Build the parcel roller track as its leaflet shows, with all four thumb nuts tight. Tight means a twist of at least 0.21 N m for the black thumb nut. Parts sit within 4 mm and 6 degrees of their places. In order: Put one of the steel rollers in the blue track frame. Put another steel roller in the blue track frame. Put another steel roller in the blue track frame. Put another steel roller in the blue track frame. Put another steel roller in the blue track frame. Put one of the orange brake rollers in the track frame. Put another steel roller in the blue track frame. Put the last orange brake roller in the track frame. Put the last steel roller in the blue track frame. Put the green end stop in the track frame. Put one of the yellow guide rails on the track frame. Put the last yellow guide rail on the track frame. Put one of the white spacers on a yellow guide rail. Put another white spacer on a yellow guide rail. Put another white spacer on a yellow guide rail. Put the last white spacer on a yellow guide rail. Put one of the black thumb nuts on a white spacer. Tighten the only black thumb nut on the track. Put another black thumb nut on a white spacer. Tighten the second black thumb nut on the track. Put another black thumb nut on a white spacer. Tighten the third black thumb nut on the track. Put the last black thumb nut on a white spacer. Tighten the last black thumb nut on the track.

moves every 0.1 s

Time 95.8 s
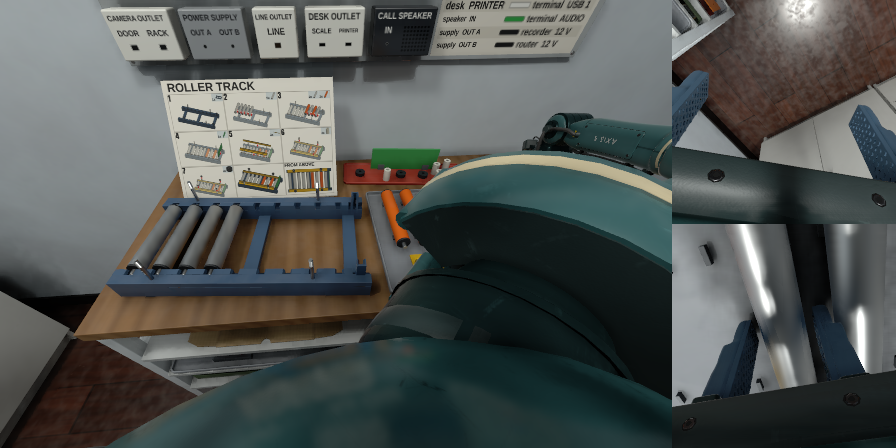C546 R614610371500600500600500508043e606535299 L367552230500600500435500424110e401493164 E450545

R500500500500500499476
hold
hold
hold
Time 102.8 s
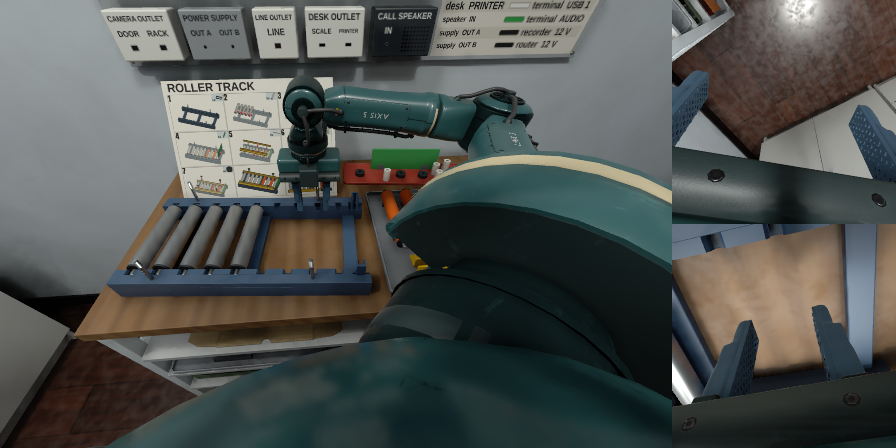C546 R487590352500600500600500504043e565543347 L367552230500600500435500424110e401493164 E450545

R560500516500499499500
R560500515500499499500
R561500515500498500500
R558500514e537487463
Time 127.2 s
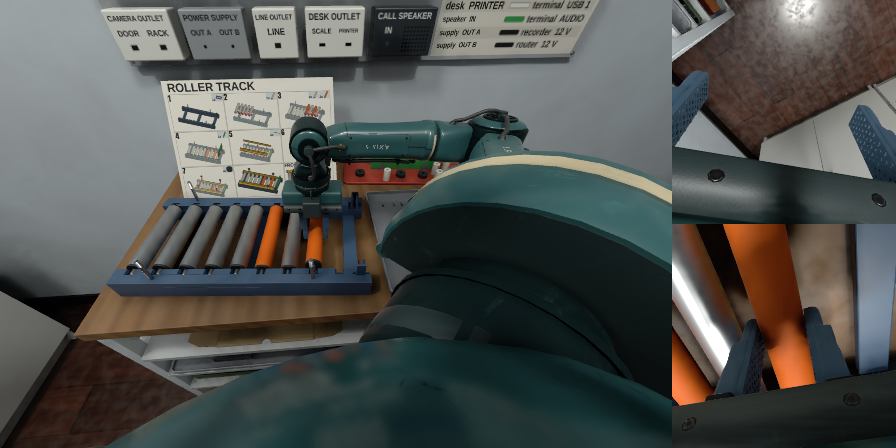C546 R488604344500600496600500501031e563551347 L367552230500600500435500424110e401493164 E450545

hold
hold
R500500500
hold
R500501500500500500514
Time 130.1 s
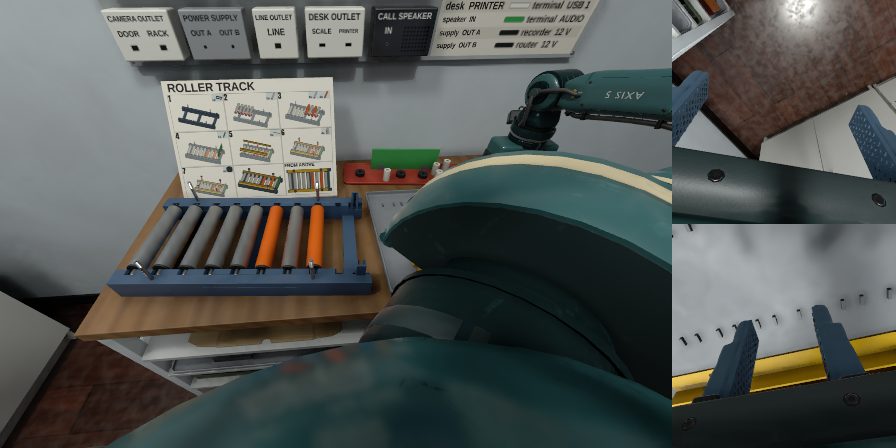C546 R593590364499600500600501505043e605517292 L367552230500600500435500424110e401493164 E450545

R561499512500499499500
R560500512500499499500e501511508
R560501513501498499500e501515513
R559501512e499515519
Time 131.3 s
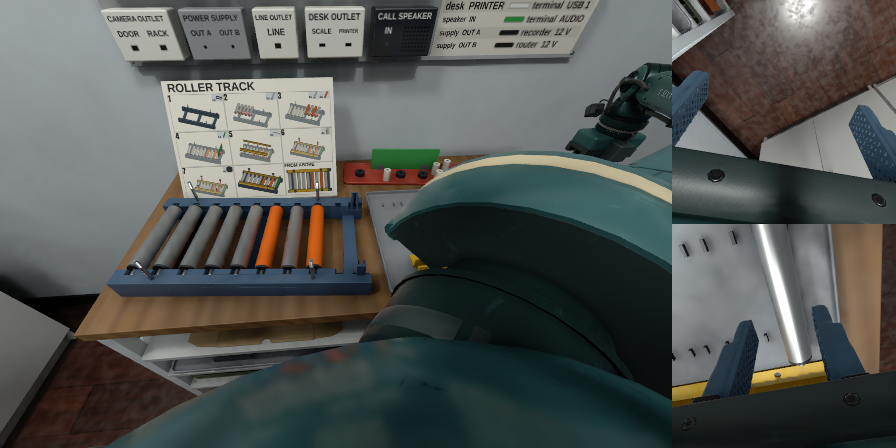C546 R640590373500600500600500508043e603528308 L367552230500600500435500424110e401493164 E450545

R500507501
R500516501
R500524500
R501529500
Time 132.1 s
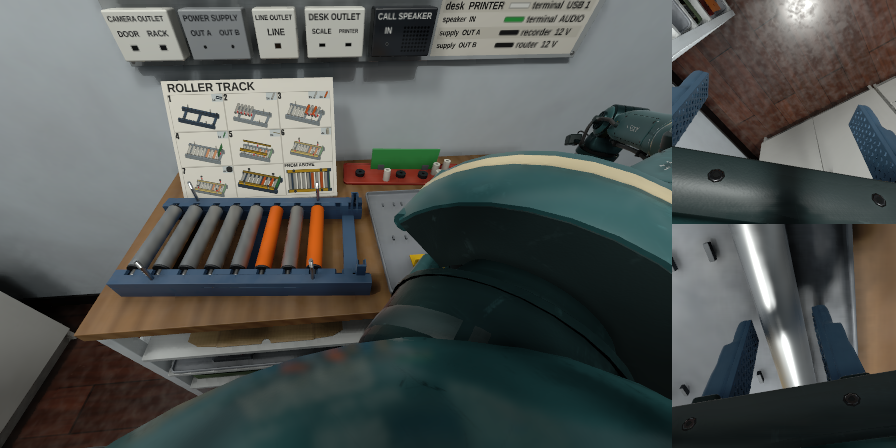C546 R640608373500600500600500508043e602536310 L367552230500600500435500424110e401493164 E450545

R500509500
R500503500
hold
R500500500500500500476
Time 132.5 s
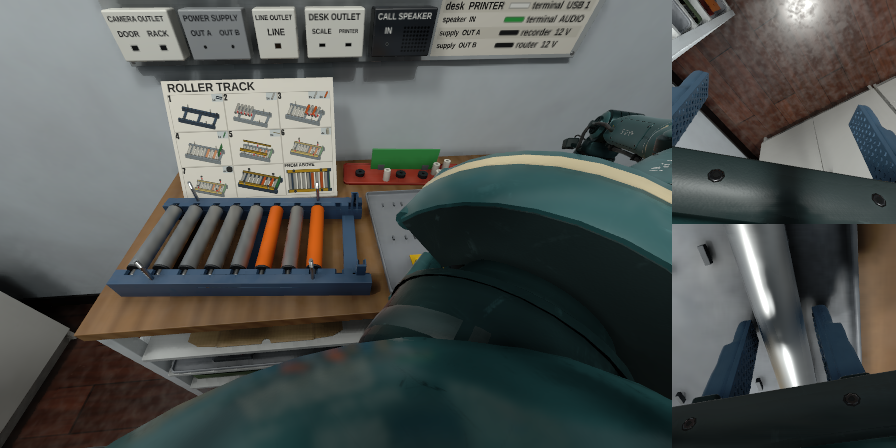C546 R640610373500600500600500508042e602537311 L367552230500600500435500424110e401493164 E450545

hold
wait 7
R501500500
hold
hold
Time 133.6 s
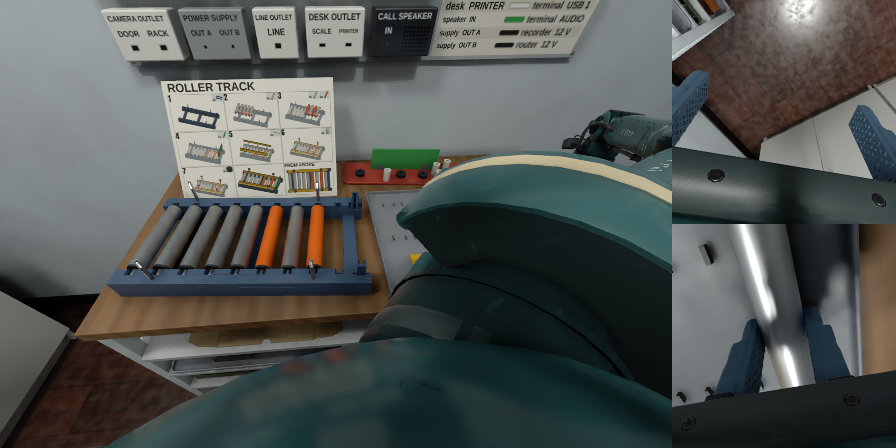C546 R640610373500600500600500508031e602537311 L367552230500600500435500424110e401493164 E450545

R501491500
R501479500
R499465499
R495454498e503480489
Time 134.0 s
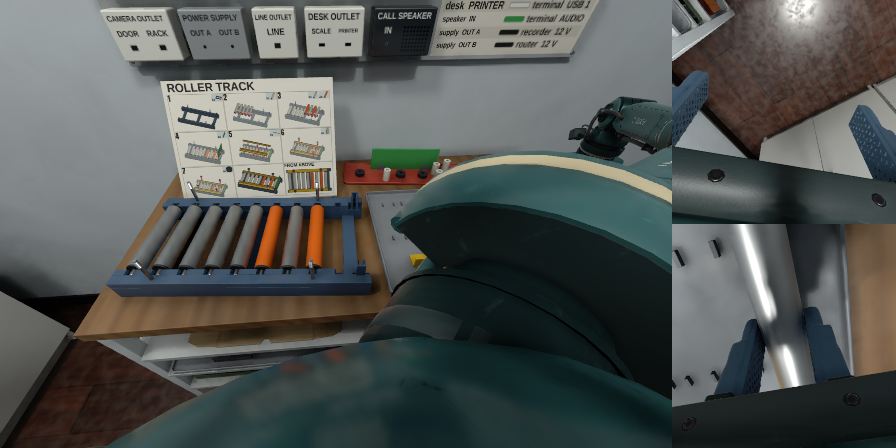C546 R640602373501600500600499508031e602532309 L367552230500600500435500424110e401493164 E450545

R483451495
R469455492
R453469490500501500500
R443486488
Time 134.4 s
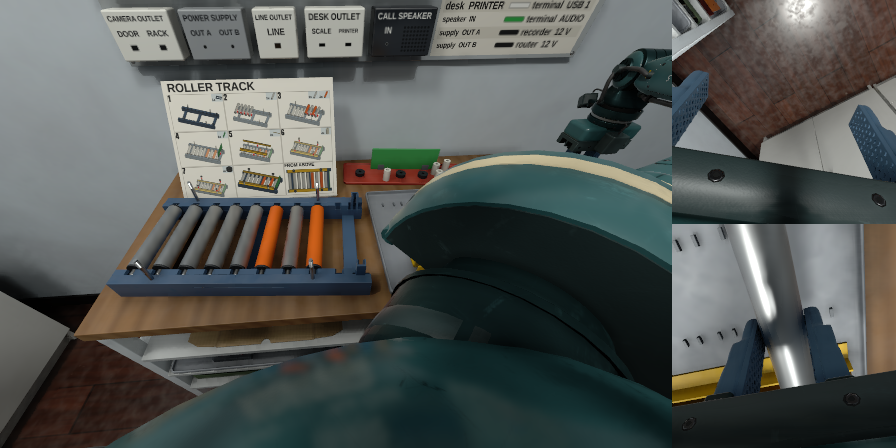C546 R627583370501600501600499507031e604520299 L367552230500600500435500424110e401493164 E450545

R438496487500501501500e503488477
R437499486
R436500485499501502500
R436501485499501501500
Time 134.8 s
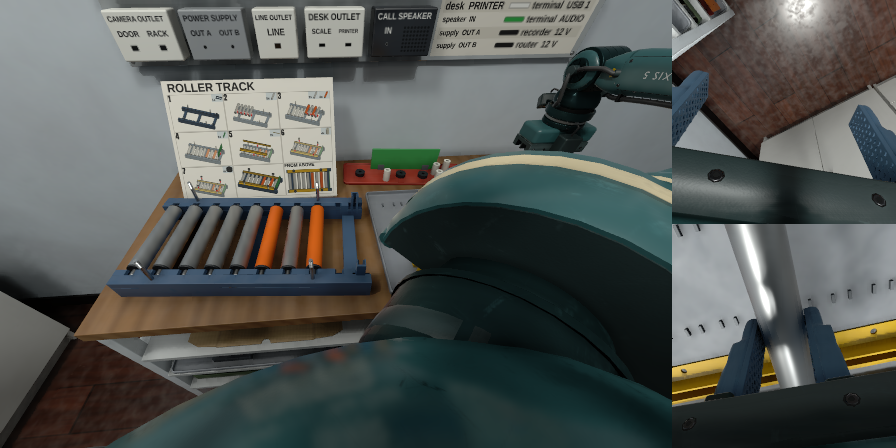C546 R600582364501600500600499506031e605515290 L367552230500600500435500424110e401493164 E450545

R437501486500501501500e498494499
R437500487500501501500e498497504
R438500487e497497510
R438501487499501501500e496498516
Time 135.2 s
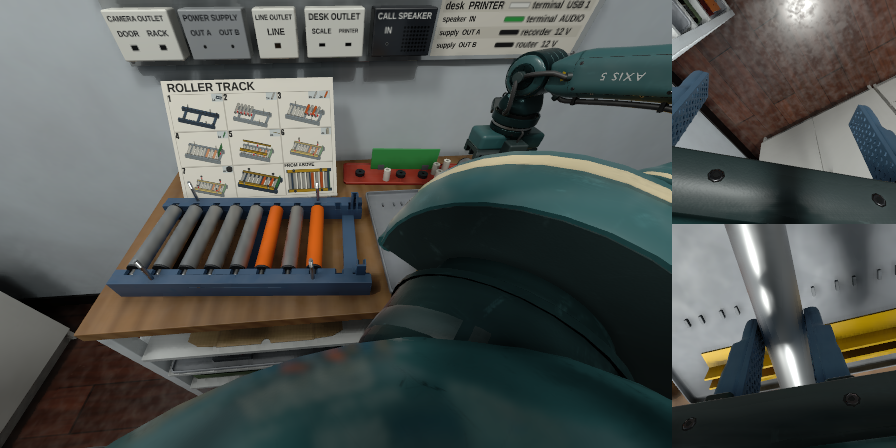C546 R573582358501600500600499505031e604512291 L367552230500600500435500424110e401493164 E450545

R437501487
R436501487500501501500
R437501487
R437501486500501501500e488511540
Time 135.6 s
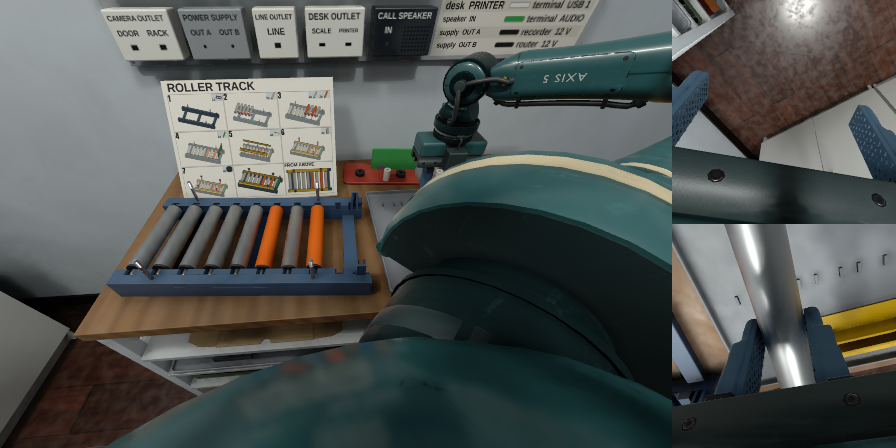C546 R549583353501600500600499504031e600512304 L367552230500600500435500424110e401493164 E450545

R437501486e484520547
R437501487500501501500e478528553
R438501487
R440502487499501501500
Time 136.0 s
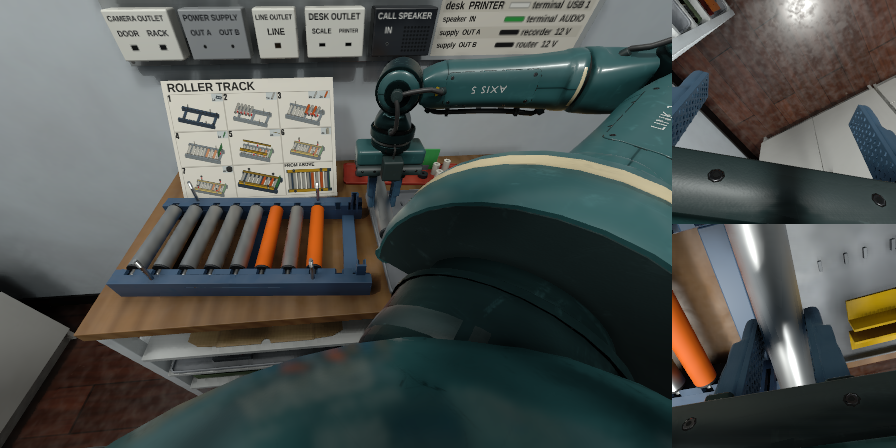C546 R518583347501600501600499502031e590524326 L367552230500600500435500424110e401493164 E450545

R448508489496501501500
R460515491494501500500
R477518494493501500500
R492517497494500500500
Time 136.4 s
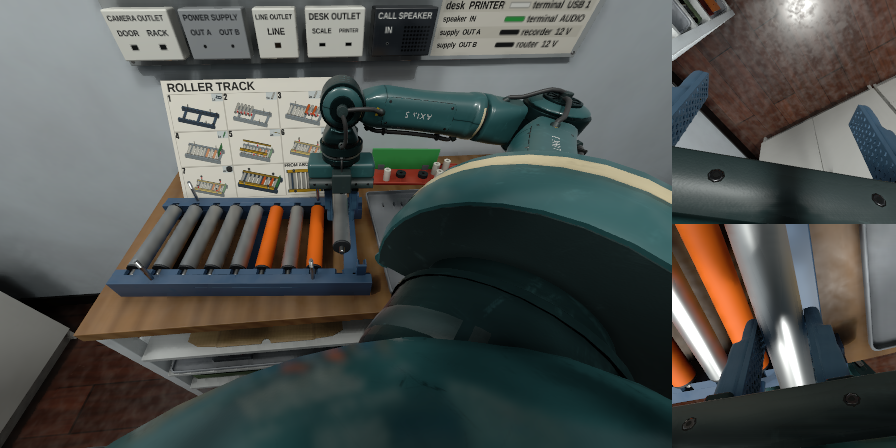C546 R501589343501600493600499501031e575542341 L367552230500600500435500424110e401493164 E450545

R500510499
R501502500499500500500
hold
hold
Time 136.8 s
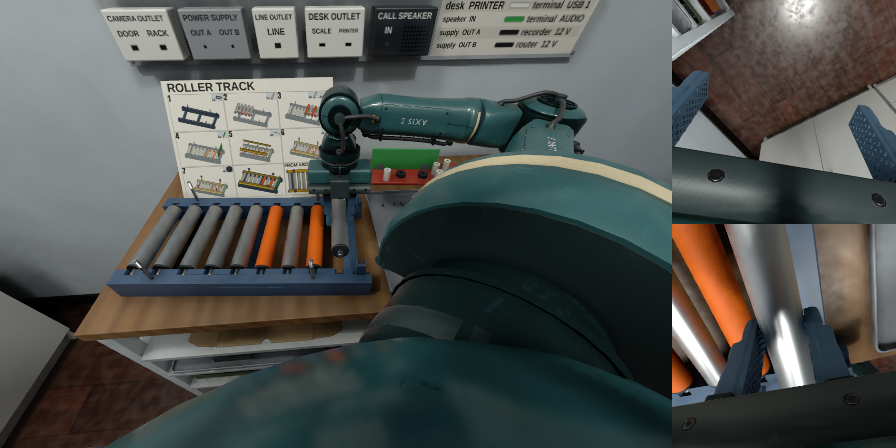C546 R501592343501599490600499501031e575543342 L367552230500600500435500424110e401493164 E450545

R499505500
R499512500500500501500
R500516500
R500515500
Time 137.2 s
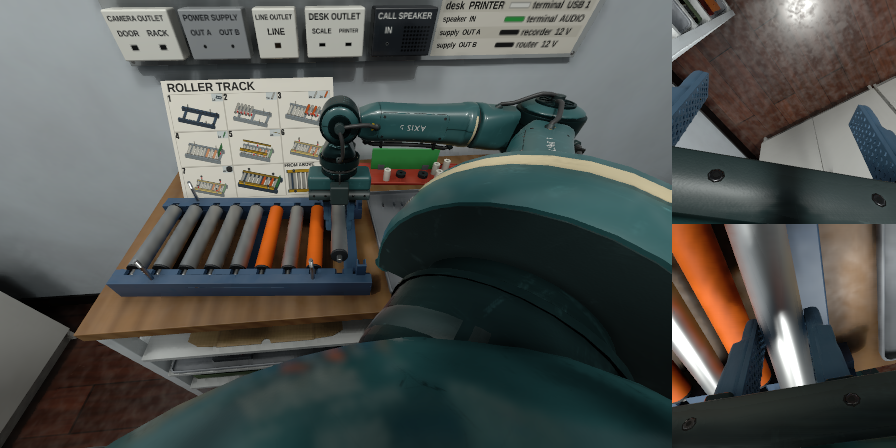C546 R501596343500599489600500501031e575543341 L367552230500600500435500424110e401493164 E450545

R500512502
R500510504
R500508504502500500500
R500507502505500500500
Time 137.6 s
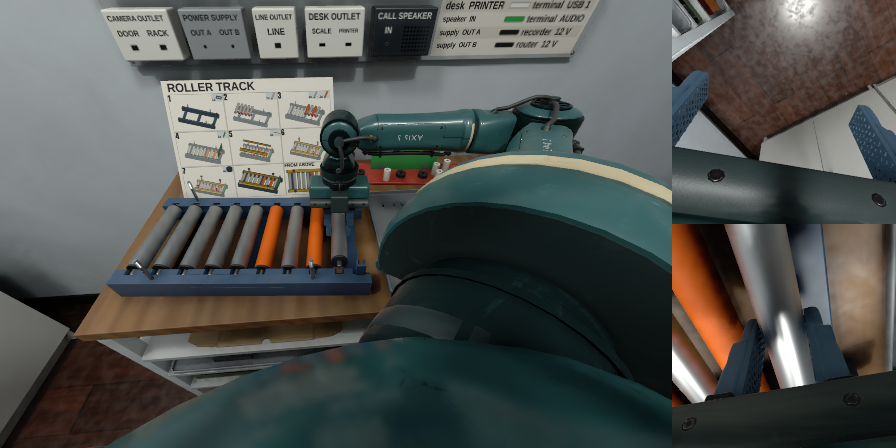C546 R500602344500600490600500501031e575544341 L367552230500600500435500424110e401493164 E450545

R500507500507500500500
R500508499507500500500
R500505499504500500500
hold
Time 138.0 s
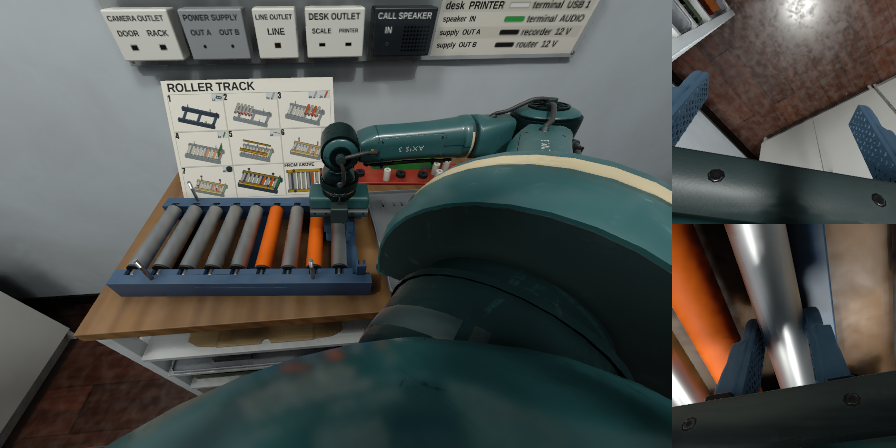C546 R500605344500600500600500501031e575544341 L367552230500600500435500424110e401493164 E450545

hold
R500500499500500500514
R500500499500500500512
hold
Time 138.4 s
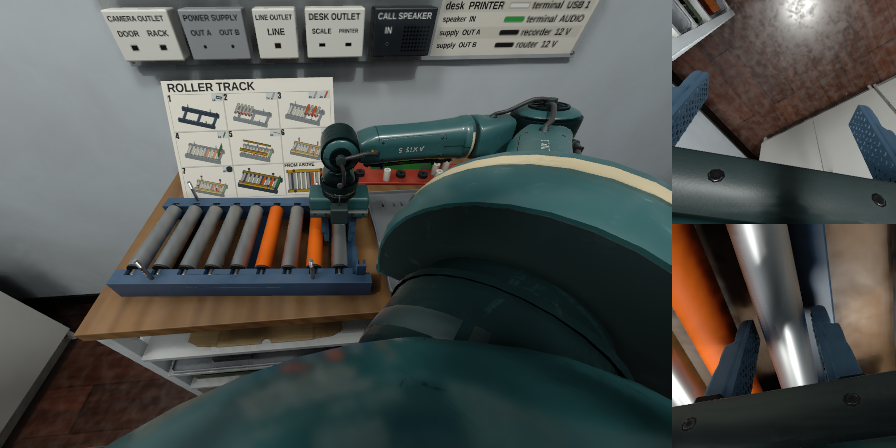C546 R500605343500600500600500501041e575544341 L367552230500600500435500424110e401493164 E450545

hold
R500498500500499500500
R500491500500495500500
R500482501500491500500
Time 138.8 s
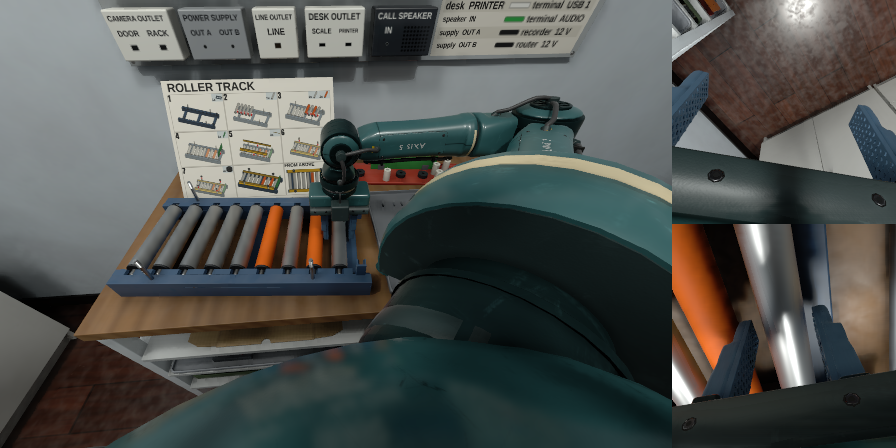C546 R500603343500600500600500504043e575544341 L367552230500600500435500424110e401493164 E450545

R500469501500488500500
R502459504500485500487
R510459517500483500500
R520465532500482499500
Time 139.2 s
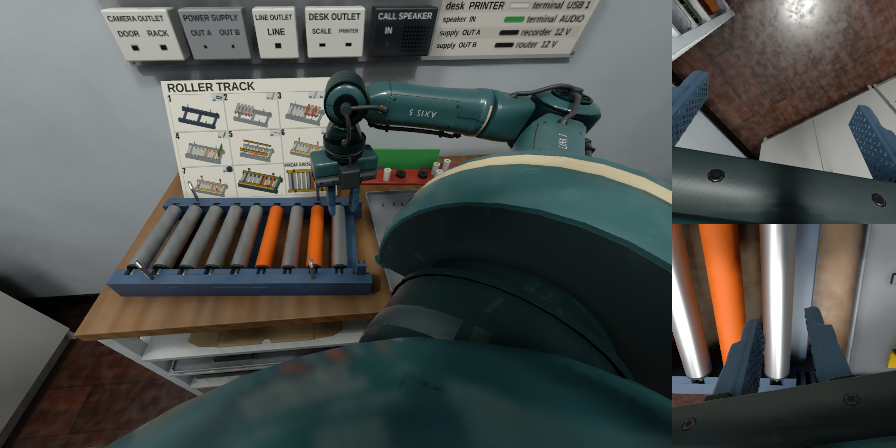C546 R503585349500600500596500529030e577540340 L367552230500600500435500424110e401493164 E450545

R528480543500480499500
R532493549500479500500
R533500551500478500500
R533502552500477500500
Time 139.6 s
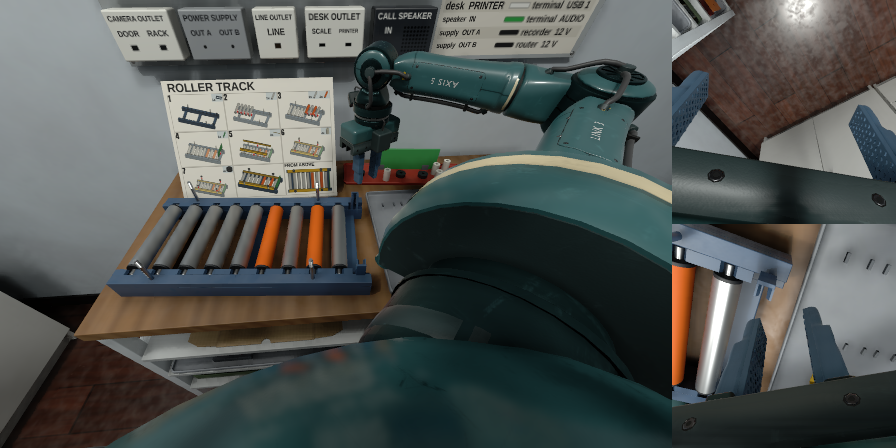C546 R515582368500600500584500554030e583532335 L367552230500600500435500424110e401493164 E450545

R533502551500477500500
R534501552501476500500
R534501552501476500500
R534500552501477499500
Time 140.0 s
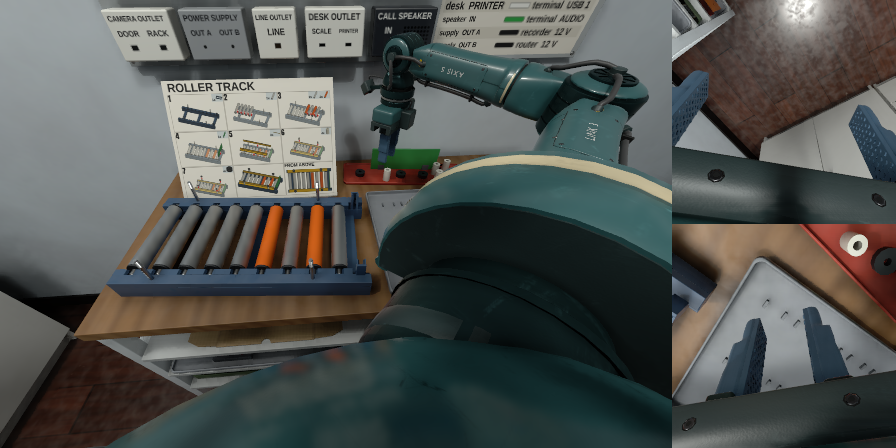C546 R532582393499600499556501583030e582533336 L367552230500600501435500424110e401493164 E450545

R533500551501477499500
R532501550501478499500
R527502543503479499500
R521501536506480499500
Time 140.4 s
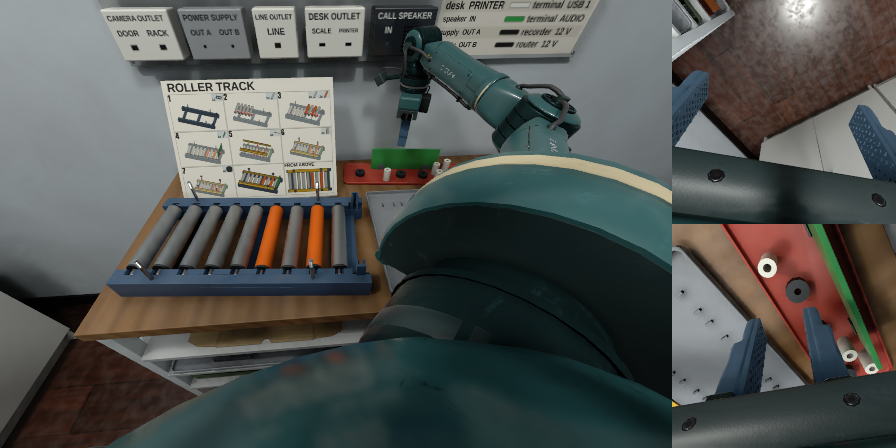C546 R545582413499600502527498596030e574542342 L367552230500600500435500424110e401493164 E450545

R518500531511482499500
R516500528514484499500
R513500524514487498500
R509500519511489498500
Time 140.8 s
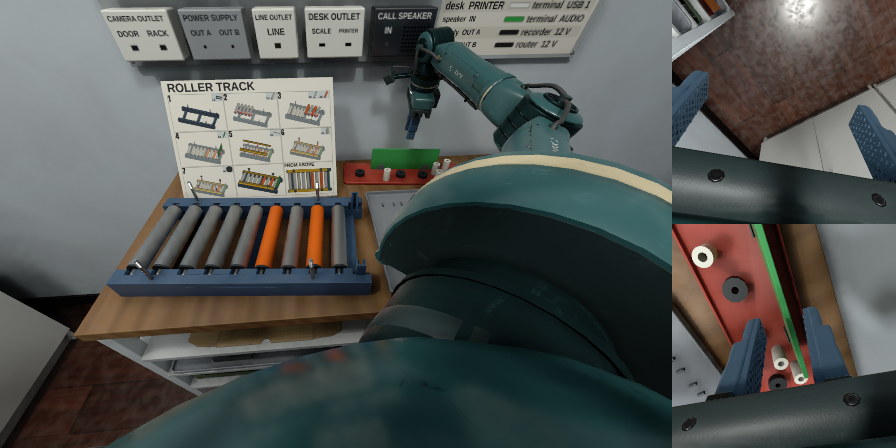C546 R551582424499598520505480598030e574542342 L367552230500600500435500424110e401493164 E450545

R505500510507494499500
R502500503
hold
hold
hold
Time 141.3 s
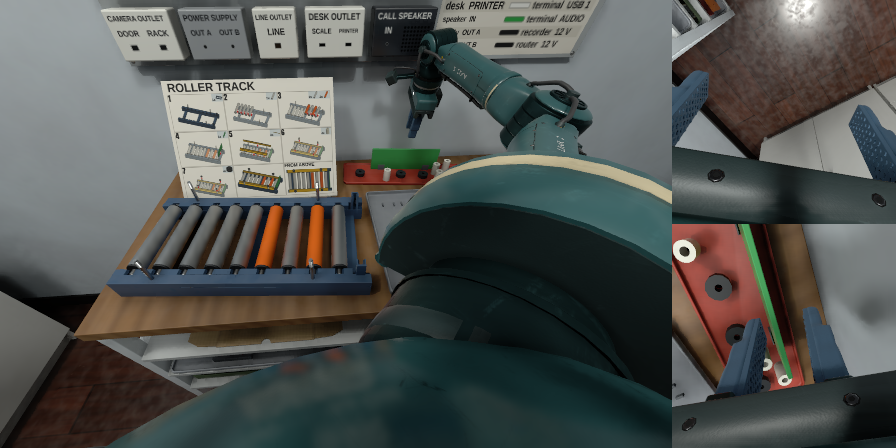C546 R552582425498597524502476597030e576541341 L367552230500600500435500424110e401493164 E450545

hold
R499501500
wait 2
R499500500
hold
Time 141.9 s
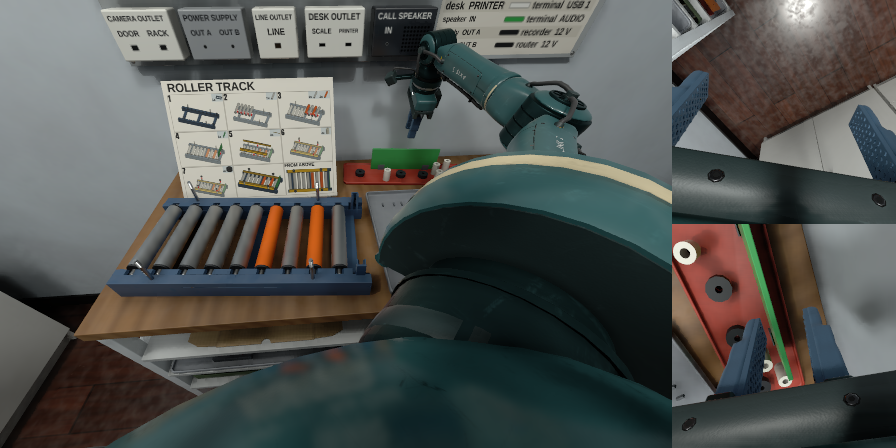C546 R552582425499597524502476597030e575541341 L367552230500600500435500424110e401493164 E450545

hold
R500507500497499500500
R500516499495499500500
R500526499496500500500
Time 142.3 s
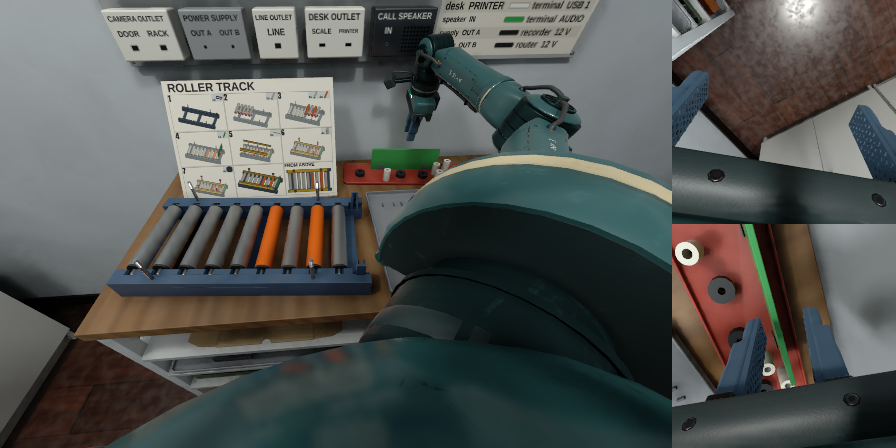C546 R552585425498598520501480598030e573543343 L367552230500600500435500424110e401493164 E450545

R500531499
R500531500
R500528501498500500500
R501524500492500499500e481511509
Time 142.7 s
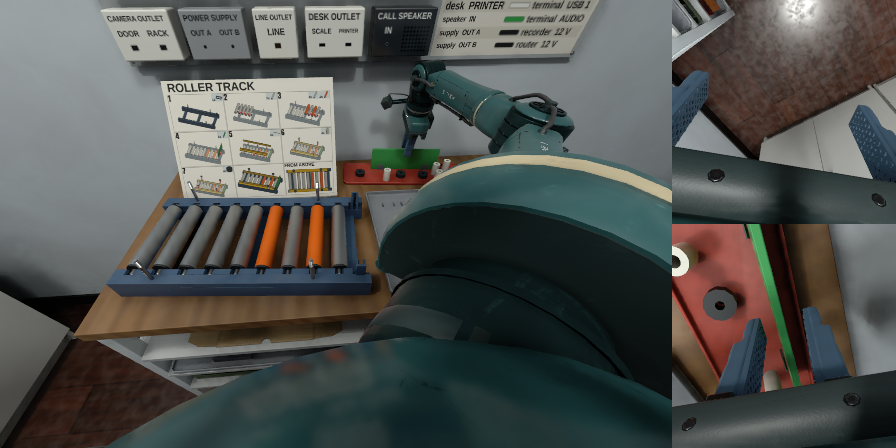C546 R552598425498598517501483598030e572546343 L367552230500600500435500424110e401493164 E450545

R501520500488500499500e466515517
R499515500489500499500
R499514497491500499500
R500507498495500499500
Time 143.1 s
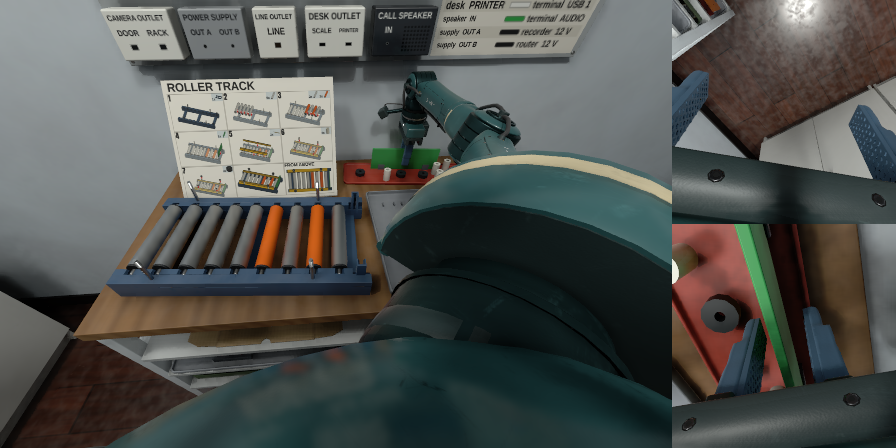C546 R552606425500600501501499600030e559551349 L367552230500600500435500424110e401493164 E450545

hold
hold
R501500500500500500470
hold
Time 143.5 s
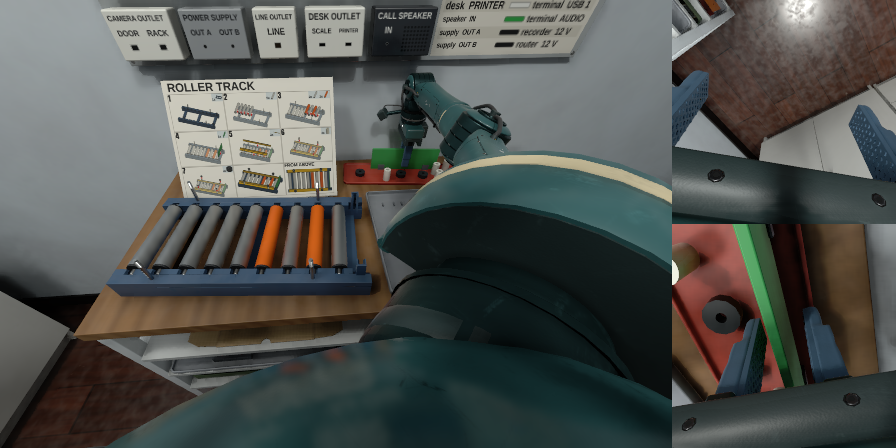C546 R552606425500600500501500600030e557551350 L367552230500600500435500424110e401493164 E450545

hold
R499500500
hold
hold
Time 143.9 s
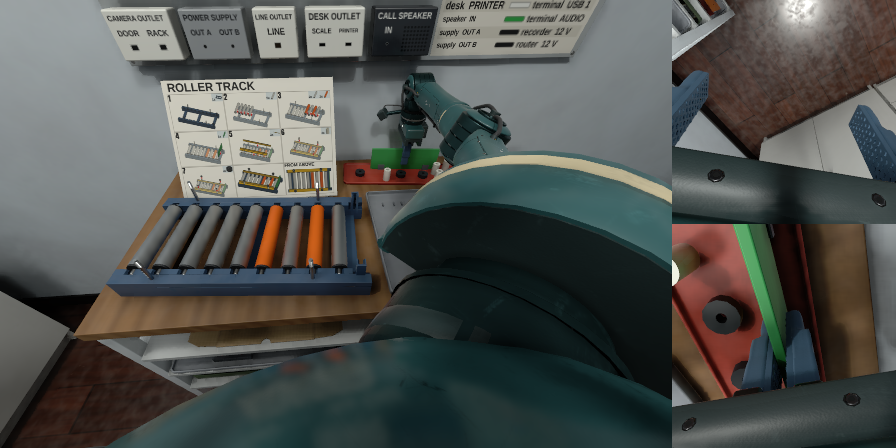C546 R552606425500600500501500600006e557551350 L367552230500600500435500424110e401493164 E450545

hold
hold
R501494500503500500500
R501488499506501500500
R501483498510500501500
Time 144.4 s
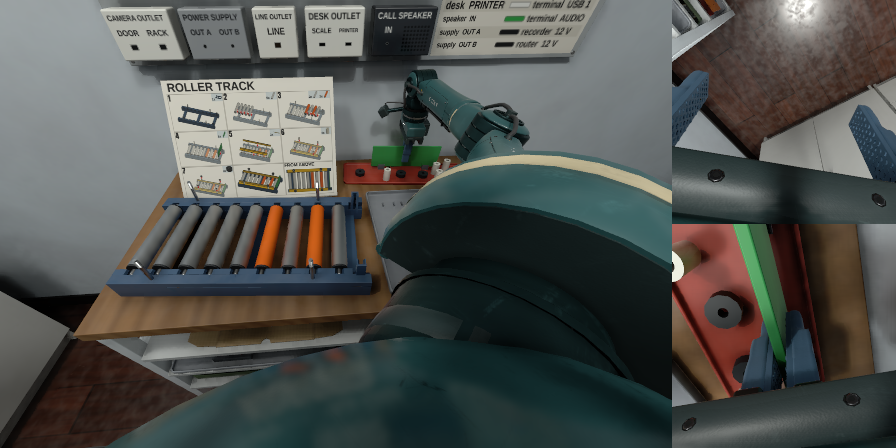C546 R552603424500600506501494600005e563550347 L367552230500600500435500424110e401493164 E450545

R500479495511500501500
R500469487504500501500
R500460479495500501500
R500455473490501500500
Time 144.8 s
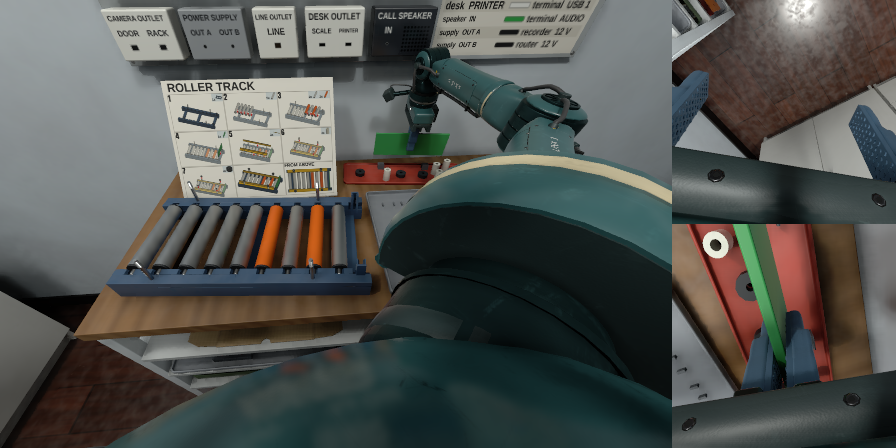C546 R552589418499600508501492600005e575542342 L367552230500600500435500424110e401493164 E450545

R498455469489504499500
R491466464493512500500
R482482460497519500500
R478493458499524500500
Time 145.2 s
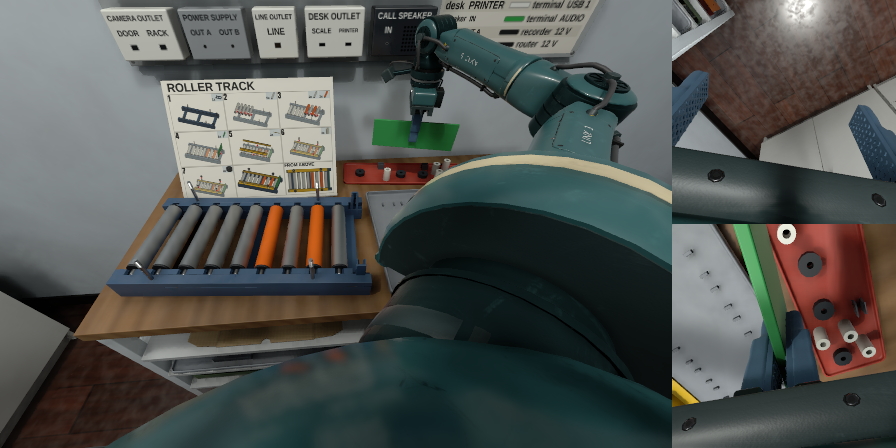C546 R547577402501600501522499598005e581535337 L367552230500600500435500424110e401493164 E450545

R476499460499525501500
R476501461499526501500
R476502461499526501500
R475501461499526501500
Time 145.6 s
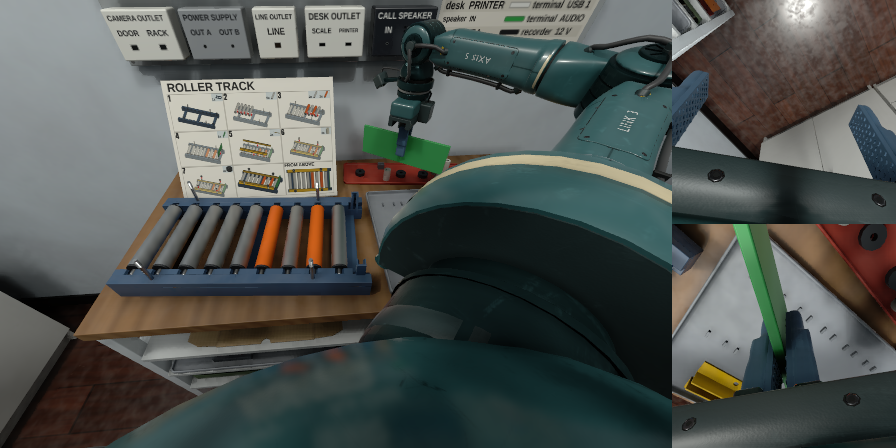C546 R536577385500600500557499582005e587526330 L367552230500600500435500424110e401493164 E450545

R475500462500526501500
R474500462500526500500
R475501462499525500500
R475501462499525501500
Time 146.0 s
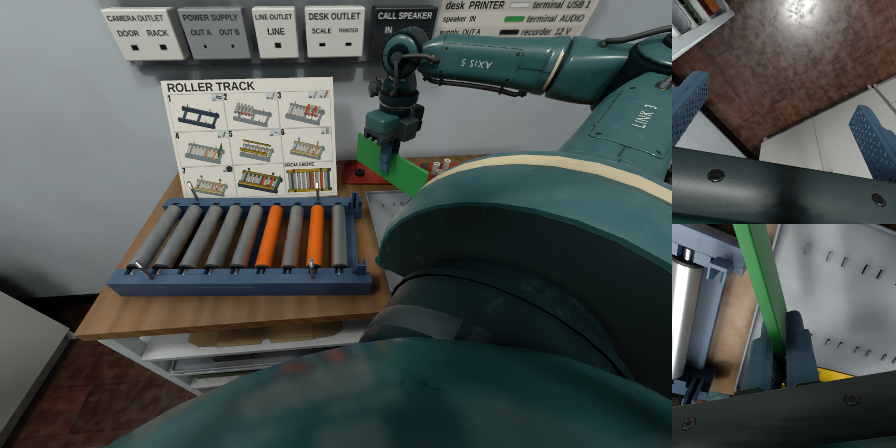C546 R526578368501600500584499554005e589522327 L367552230500600500435500424110e401493164 E450545

R475500462500526501500e499503502
R475500462500526500500e497507506
R476501463500525500500e495510509
R478503465499524500500
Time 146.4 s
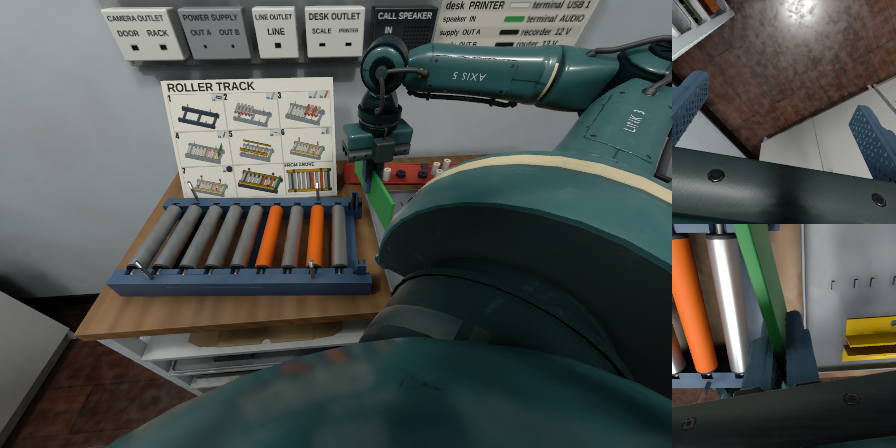C546 R517578353501600501597499523005e588525329 L367552230500600500435500424110e401493164 E450545

R480505469499522501500
R487511480499514500500
R495514491500506500500
R499510498
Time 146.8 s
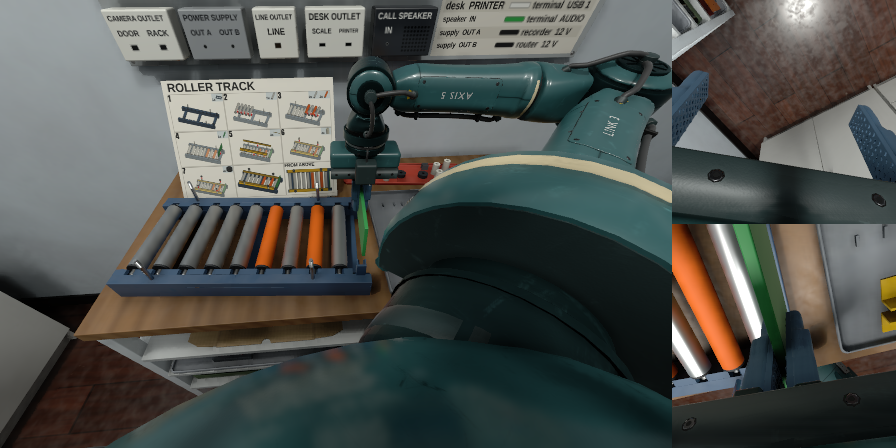C546 R511582343501600500600499501005e585529333 L367552230500600500435500424110e401493164 E450545

hold
hold
R500499500
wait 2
R499505500503501500500
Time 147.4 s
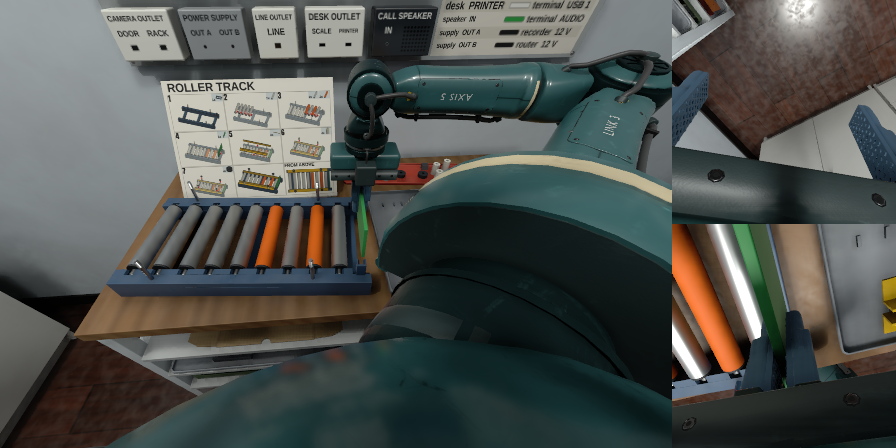C546 R511583344500600501600500501005e585529333 L367552230500600500435500424110e401493164 E450545

R498510500505501500500
R498510500
R499508500501500500500
R500506499
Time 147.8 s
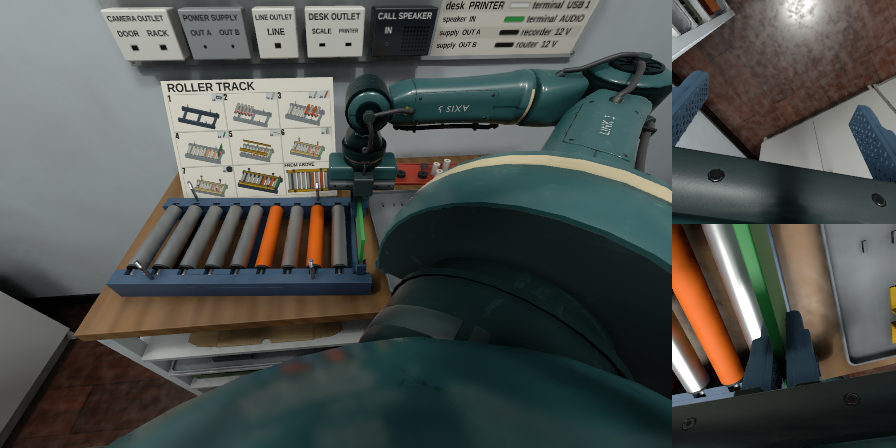C546 R510587343501600505600499501005e584529334 L367552230500600500435500424110e401493164 E450545

R500504497
R500506498500500501500
R500509499498500501500
R500507500
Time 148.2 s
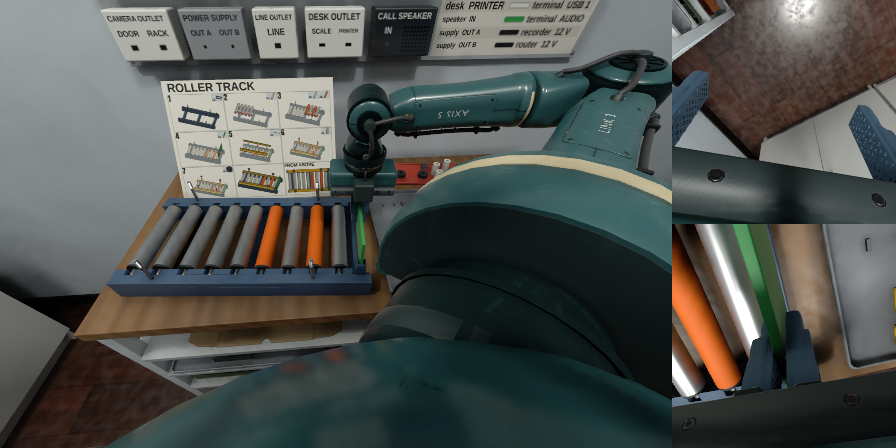C546 R510590343500600504600500501005e585528333 L367552230500600500435500424110e401493164 E450545

R499502500499500500500
hold
hold
R499504500499500500500
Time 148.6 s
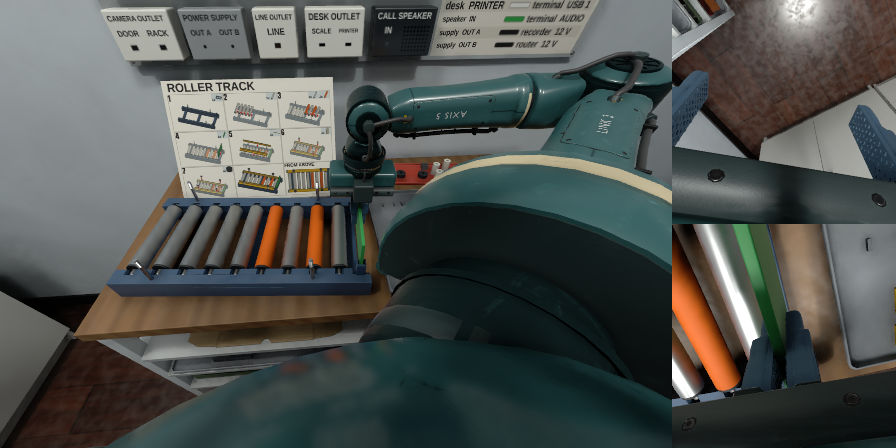C546 R510591343500600503600500501005e584529334 L367552230500600500435500424110e401493164 E450545

R499509501497500500500
R499513501
R499515500
R499513500
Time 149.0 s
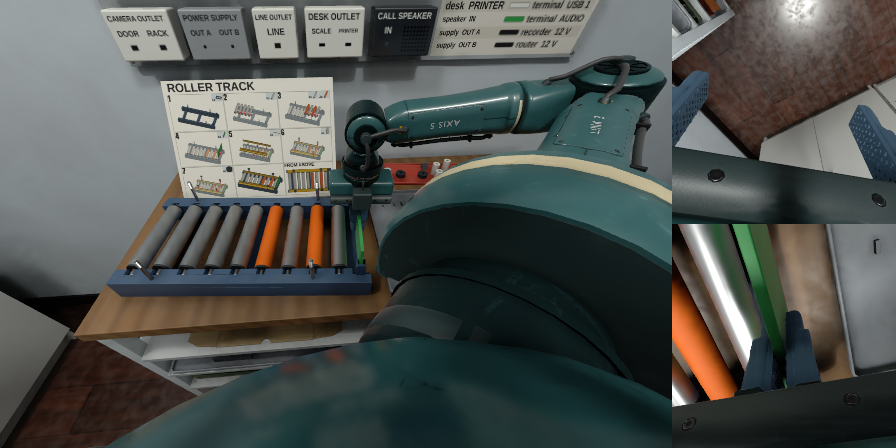C546 R510597343501600500600499501005e584530334 L367552230500600500435500424110e401493164 E450545

R499510500
R499506500
hold
hold
R500500500
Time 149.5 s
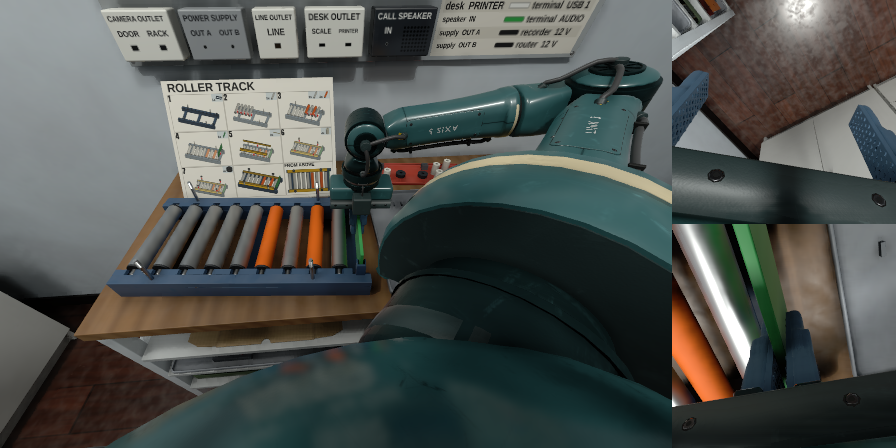C546 R510599343501600500600499501005e583530335 L367552230500600500435500424110e401493164 E450545

hold
hold
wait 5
R500500500500500500514
hold
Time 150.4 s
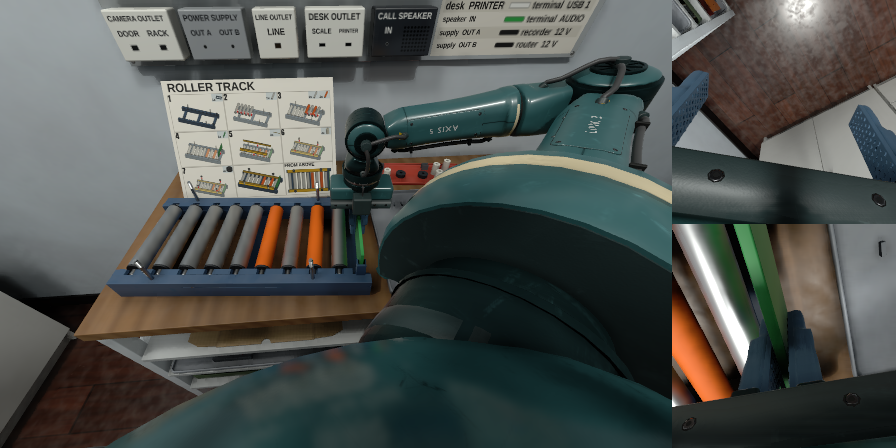C546 R510599343500600500600500501012e583530335 L367552230500600500435500424110e401493164 E450545

R499500500
hold
R500499501
R500491500
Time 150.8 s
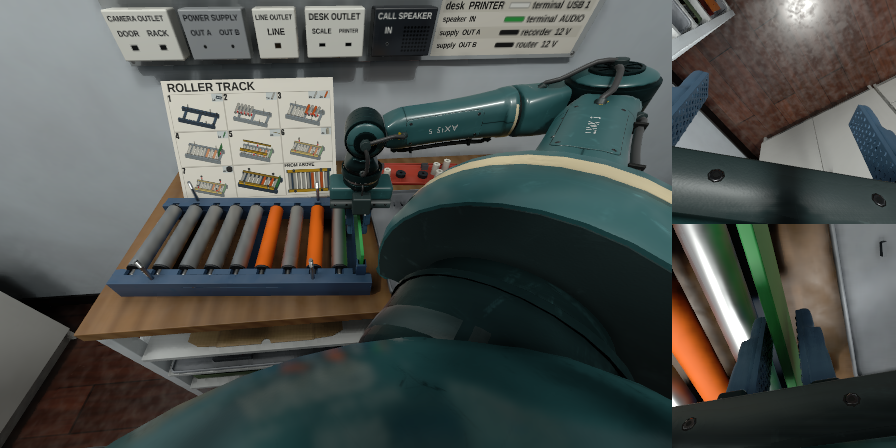C546 R510598343500600500600500501019e583531335 L367552230500600500435500424110e401493164 E450545

R500482499
R500472499
R500468500
R500473500
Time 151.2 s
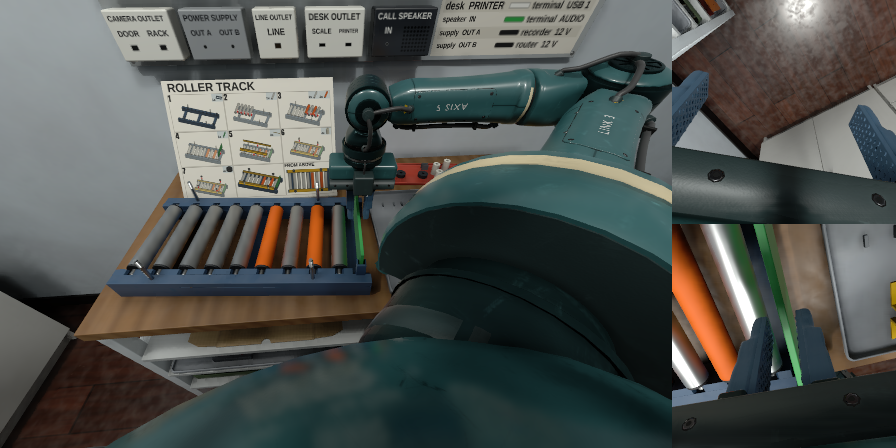C546 R510587343500600501600500501019e584529334 L367552230500600500435500424110e401493164 E450545

R500481500
R500491500
hold
hold
B500500498
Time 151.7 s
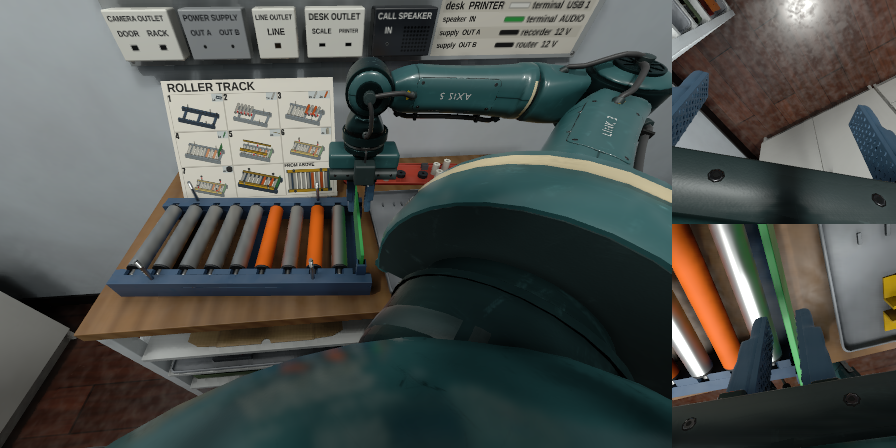C546 R510582343500600500600500501019e584529334 L367552230500600500435500424110e401493164 E450545

B498499489
B495496472
B492494455
B491493444
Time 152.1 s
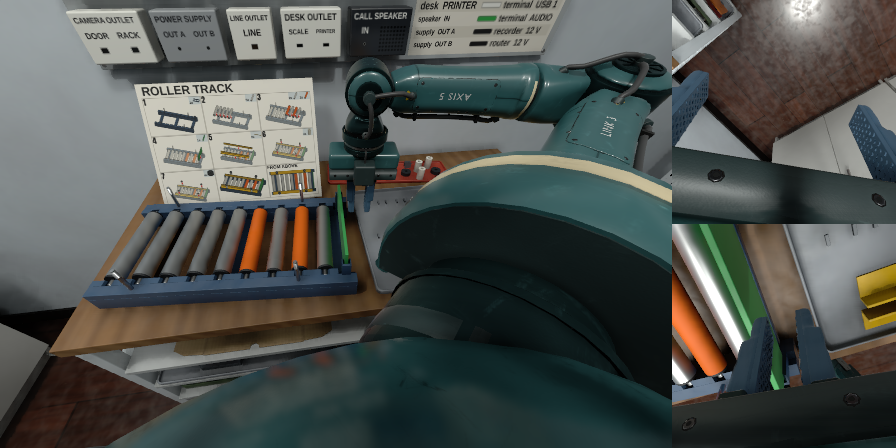C546 R510582343501600500600499501019e584529334 L367552230500600500435500424110e401493164 E451545

B490493440
R500500500 B491493444
B492495455
B495497470
